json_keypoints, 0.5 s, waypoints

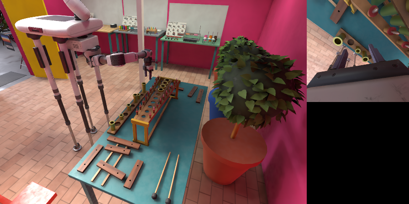R 636 218 241, 1 0 -100, 82 -57 1, 63. Base. Camera 1175 -1061 933, -29 76 -58, 93 36 1
{"arm": {"points": [635.4, 218.0, 360.7, 602.2, 241.6, 240.4, 670.3, 193.8, 241.0]}, "base": [0.0, 0.0, 0.000]}

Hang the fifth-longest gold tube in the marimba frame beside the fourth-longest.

{"arm": {"points": [560.6, 279.1, 279.8, 527.2, 302.8, 159.5, 595.5, 255.4, 160.0]}, "base": [0.1, 0.1, 0.000]}
